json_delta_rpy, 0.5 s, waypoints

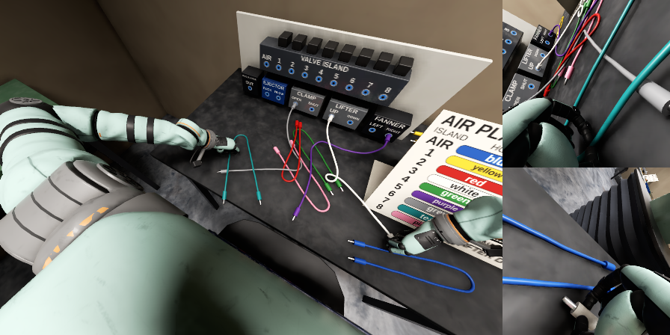R 330 -255 11, 20 18 -96, -86 50 -9, 2, tips 14 29 90, 16 48 92, 5 38 53. L 370 311 1, 24 12 -96, -64 77 -6, 0, tips 15 -30 91, 19 -45 92, 5 -37 54. Base. Head 30 56. Camera 100 36 535, 41 28 -87, 50 -87 -5

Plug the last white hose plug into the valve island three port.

{"right": {"position": {"x": 0.4, "y": 0.0, "z": 0.1}, "rotation": {"roll": -0.3, "pitch": -0.5, "yaw": -0.1}, "grip": 0.00, "thumb": {"thumb_x": 4.0, "thumb_y": 17.0, "thumb_z": -11.0}, "index": {"index_x": 2.6, "index_y": -15.2, "index_z": -9.2}, "middle": {"middle_x": 0.0, "middle_y": 0.1, "middle_z": 0.0}}, "left": {"position": {"x": -0.2, "y": 0.2, "z": 0.4}, "grip": 0.11, "thumb": {"thumb_x": -0.9, "thumb_y": 5.9, "thumb_z": -0.4}, "index": {"index_x": -4.5, "index_y": -11.0, "index_z": -0.9}, "middle": {"middle_x": 0.0, "middle_y": 1.1, "middle_z": 8.5}}, "base": {"forward": 0.0, "left": -0.7, "turn_left": 0.0}}
